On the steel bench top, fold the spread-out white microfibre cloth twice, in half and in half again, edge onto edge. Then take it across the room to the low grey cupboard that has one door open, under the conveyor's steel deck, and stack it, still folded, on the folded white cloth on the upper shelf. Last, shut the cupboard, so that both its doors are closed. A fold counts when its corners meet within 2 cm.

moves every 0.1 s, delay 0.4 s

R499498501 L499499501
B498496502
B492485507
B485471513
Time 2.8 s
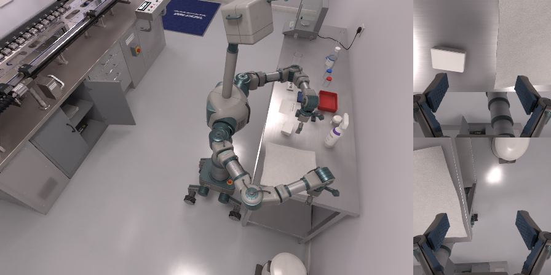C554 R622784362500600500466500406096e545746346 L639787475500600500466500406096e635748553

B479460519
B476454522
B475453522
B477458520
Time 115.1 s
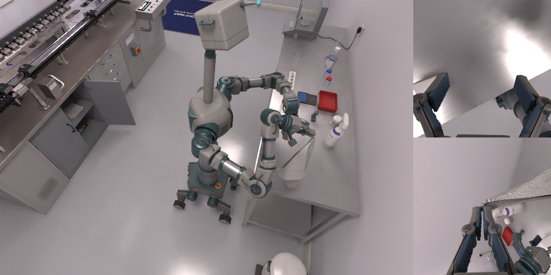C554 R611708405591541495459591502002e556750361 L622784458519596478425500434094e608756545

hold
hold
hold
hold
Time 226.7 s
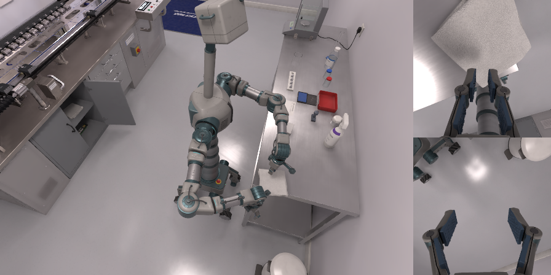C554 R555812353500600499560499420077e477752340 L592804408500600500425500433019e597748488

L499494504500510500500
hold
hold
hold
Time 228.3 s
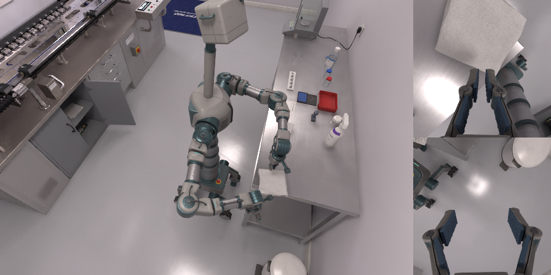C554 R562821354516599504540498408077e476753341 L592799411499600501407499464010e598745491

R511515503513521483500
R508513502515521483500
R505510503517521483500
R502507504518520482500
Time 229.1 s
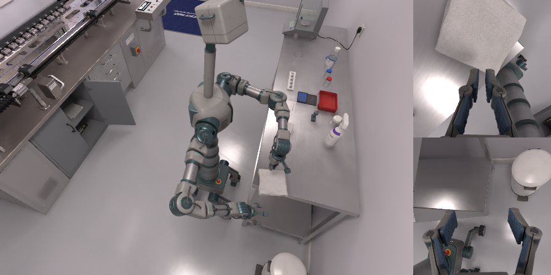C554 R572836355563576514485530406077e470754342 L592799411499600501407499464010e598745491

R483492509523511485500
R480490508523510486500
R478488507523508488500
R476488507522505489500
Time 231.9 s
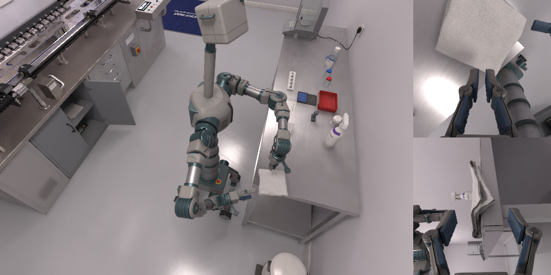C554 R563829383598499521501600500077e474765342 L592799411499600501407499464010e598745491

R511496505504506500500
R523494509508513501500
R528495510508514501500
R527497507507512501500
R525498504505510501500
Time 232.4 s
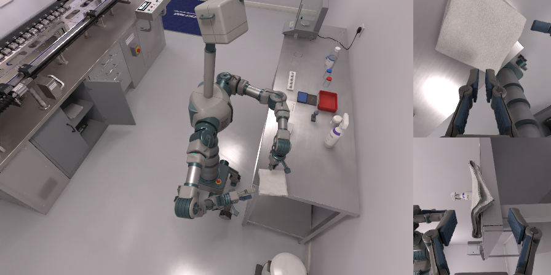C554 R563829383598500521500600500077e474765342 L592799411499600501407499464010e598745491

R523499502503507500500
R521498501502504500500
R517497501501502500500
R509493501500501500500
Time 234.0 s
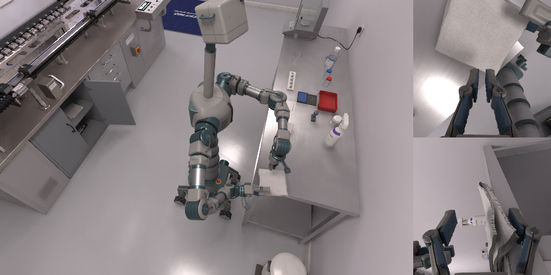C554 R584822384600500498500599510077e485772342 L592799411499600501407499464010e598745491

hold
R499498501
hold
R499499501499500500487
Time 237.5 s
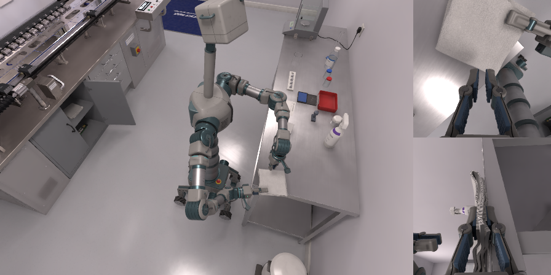C554 R583826387600500508500600500010e486773342 L592799411499600501407499464010e598745491

R512469505500497500500 L522487538495493497521
R514467506500497500500 L524487537495493497500
R514467507500497499500 L525488537496493497518
R515466508500496499500 L524489535496493497500
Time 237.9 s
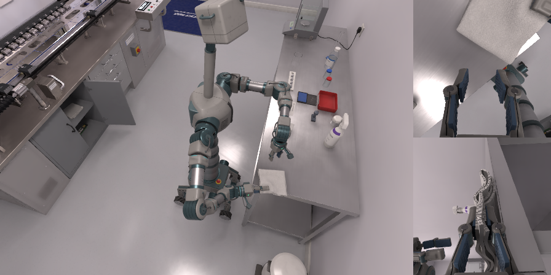C554 R584820387600500510500600500010e483769342 L597793428505600492411501455048e607742511

R517465508500496500500e504490498 L522490533496494497511
R518465509500495500500e507490498 L521491531496494498500
R520465510500495500500 L520492530496495498508
R521465510500495500500 L519493529497495498500
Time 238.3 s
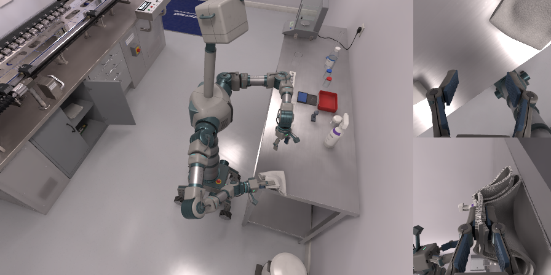C554 R590806390599500514500600500010e482765341 L608788444511598485416501446077e610741531

R520464509500495499500 L517493527497495498503
R521467506500496499500 L512494520498496498500
R522471504 L507496513
R522475502500499500500 L503498506
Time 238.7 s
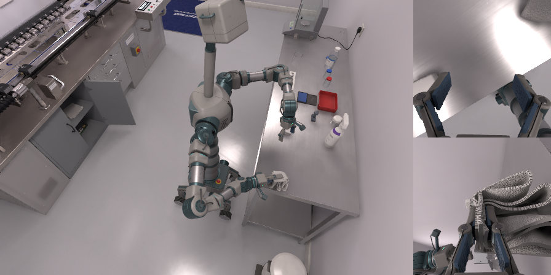C554 R598792393598501521499600500010e484761340 L618785457516597479421500439093e610741548

R521479501 L500499502500500500500
R512486501
hold
hold
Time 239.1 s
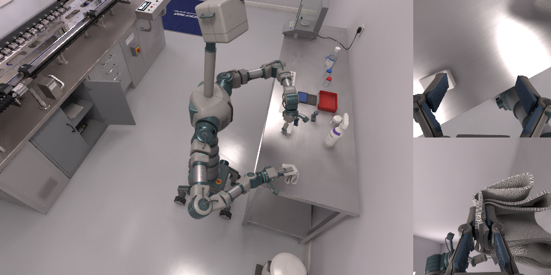C554 R608778396596500527500600500010e490759340 L624783466519595477424500435096e608741557

R499498501
hold
hold
hold
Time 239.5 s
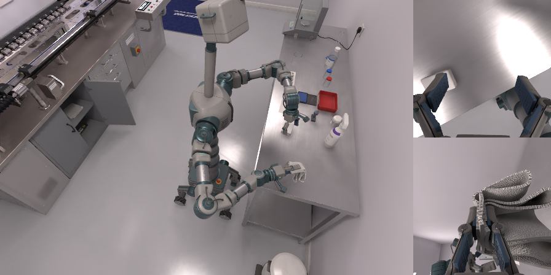C554 R614773396596500527500600500010e495757340 L624783466519595477424500435096e608741557

hold
hold
hold
hold
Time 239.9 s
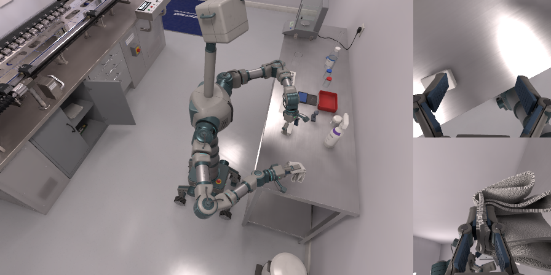C554 R614773396596500527500600500010e495758340 L624783466519596477424500435096e608741557

hold
hold
hold
hold
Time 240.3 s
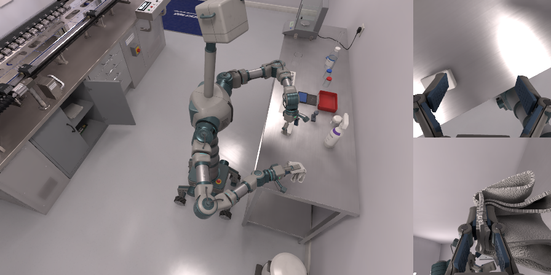C554 R614773396596500527500600500010e495758340 L624783466519595477424500435096e608741557

hold
hold
B498500498
B489498491
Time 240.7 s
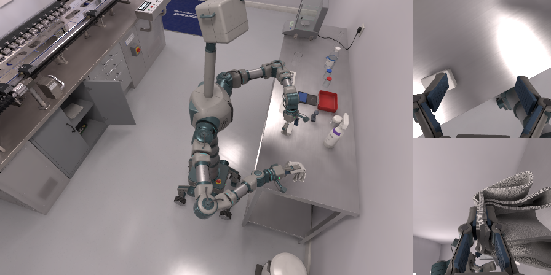C554 R614773396596500527500600500010e495758340 L624783466519595477424500435096e608741557

B476495479
B464492468
B453490459
B445488453
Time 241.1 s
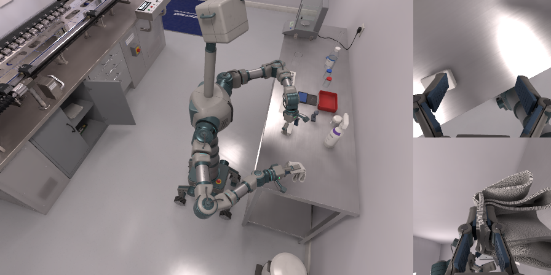C554 R614773396596500527500600500010e494758340 L624783466519596477424500435096e608741557

B442488450
B442489450
B446491453
B454492459
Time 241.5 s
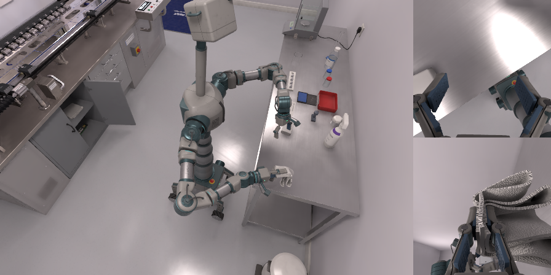C554 R590773388598501518499600499010e466757343 L607783457517595475419499442096e599741549

B465494469
B478496481
B492498492
B499498494
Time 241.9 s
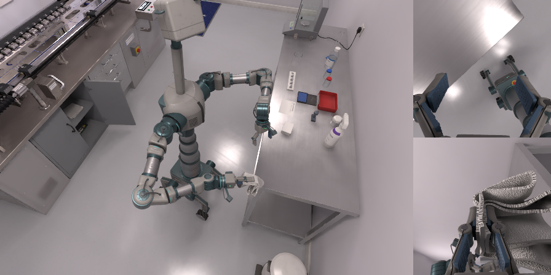C554 R548773378600500503500600500010e420758353 L575783444514596474411500455096e583741537

B499496489
B497493482
B496491475
B495489467
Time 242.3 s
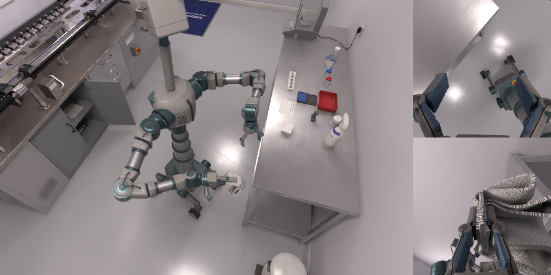C554 R531772378600500496500600500010e402757360 L562782442512595473408500461096e576742533

B493487460
B491486454
B490485448
B489483442
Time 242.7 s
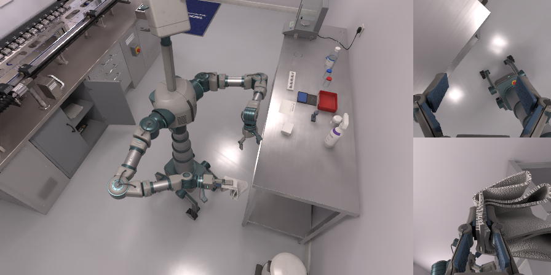C554 R524772373600500491500600500010e392758362 L558783435510595472406499466096e575741525

B488481437
B487479432
B486478428
B485477424
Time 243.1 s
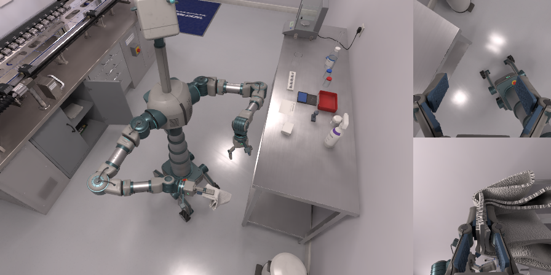C554 R499773360597500477500600500010e367758369 L542783417506596471402500479096e571741504

B485476422
B484475420
B484475419
B484475418
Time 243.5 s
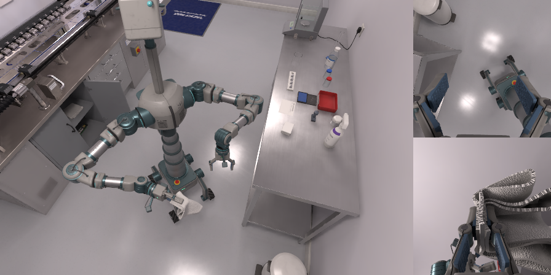C554 R460773350591500458499600500010e333758385 L514783397500596470400500500096e561741475

B484476418
B484476419
B484476420
B485476422
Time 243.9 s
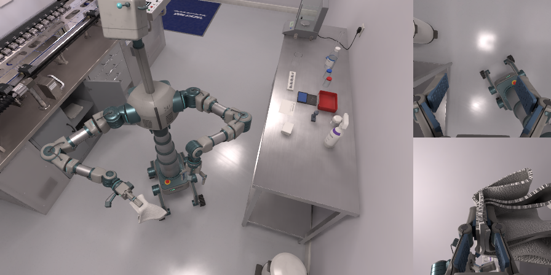C554 R412773348577500437500600500010e298758413 L475783380493596472403500524096e541741445

B485477425
B486478428
B487479432
B488481438
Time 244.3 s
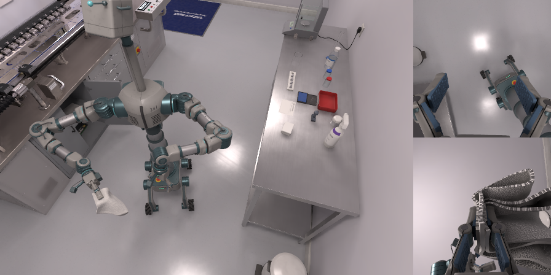C554 R364773358559500419500600500010e270758450 L434783374486596474412500548096e513741420

B489482442
B490484447
B491486454
B493488461
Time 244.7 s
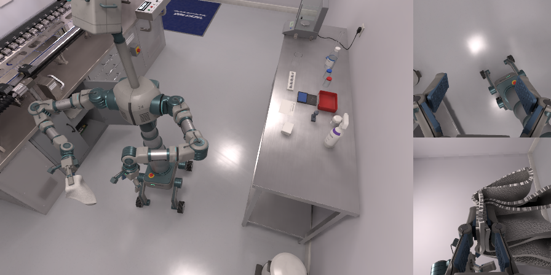C554 R325773377540500408500600500010e254758487 L396783377481596478425500566096e485741404

B494490467
B495492474
B497494481
B498496488
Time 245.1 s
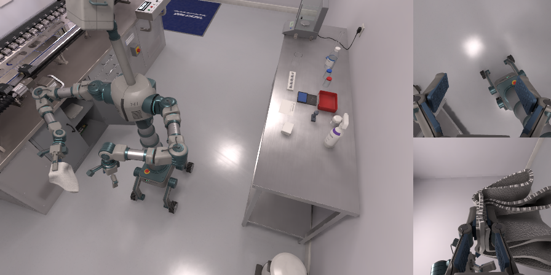C554 R300773397524500403500600500010e248757517 L370783384477596481437500577096e462741397

hold
B501499495
B503498489
B505497482
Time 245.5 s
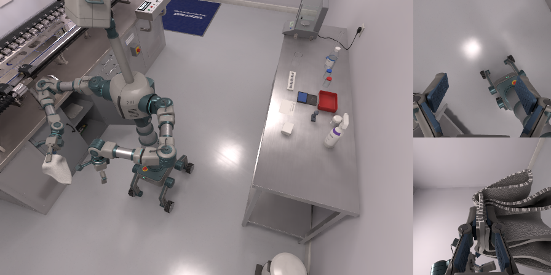C554 R289773407517500401500600500010e246758532 L358783389476596483443500582096e450741395

B507495474
B508493466
R499499502 B509491460
B511490453
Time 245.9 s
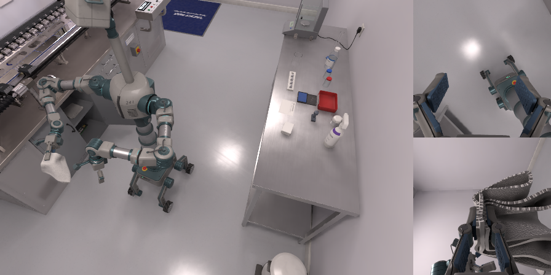C554 R286772410513500401500600500010e246758535 L354783390475595484446500584096e446741393

B513490447
B514489442
B515487436
B516486431
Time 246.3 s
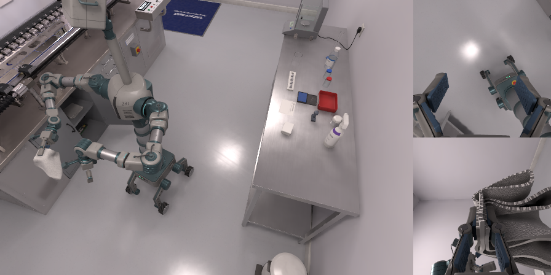C554 R272772419504500400500600500010e245758548 L338783392473595487454500589096e430741386

L500498502 B516485427
B517484424
B518484422
B518483420
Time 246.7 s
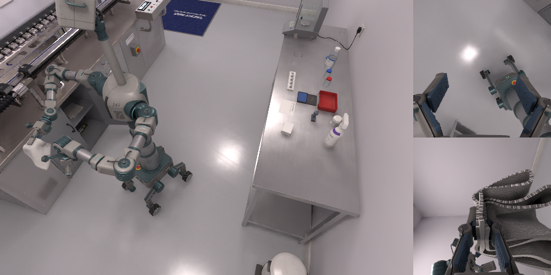C554 R250773437486500401500600500010e247758569 L311783400472595492471500596096e400741378

B518483419
B519483418
B519483418
B518483419
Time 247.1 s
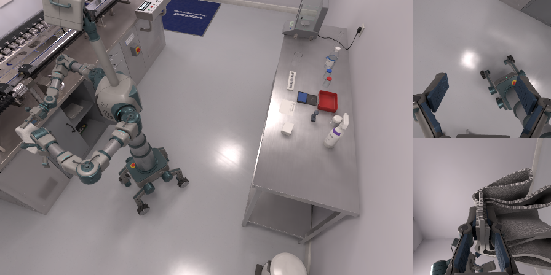C554 R228773468463500407500600500010e255758597 L278783417470596498494500600096e359741375

B518484420
L502498501500500501500 B518484423
B517484426
B516485430
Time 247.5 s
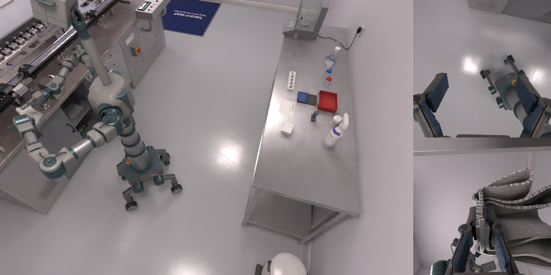C554 R212773505441500419500600500010e271758623 L247783444471596506519500598096e316741382

B515487434
B514488439
B513489444
B511490450
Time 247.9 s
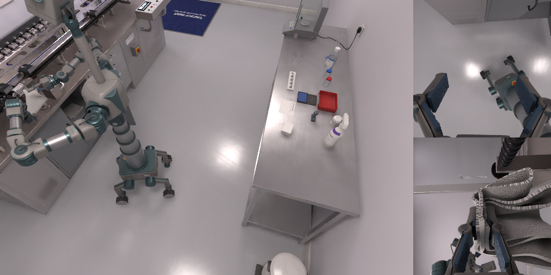C554 R206773544424500435500600500010e291758644 L226783475473595513542500591096e278741399

B510491456
B509493463
B507494470
B505495477
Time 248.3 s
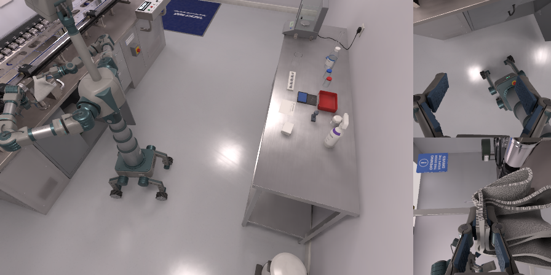C554 R208773575413500451500600500010e311758657 L215783504476595517558500581096e251741419

B504497485
B502499493
hold
hold
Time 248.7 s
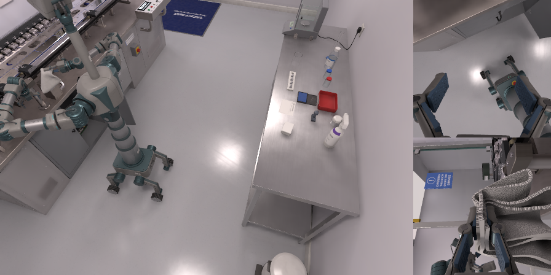C554 R212773593408500462500600500010e324758663 L210783522478595520568500574096e237741433

hold
hold
hold
hold
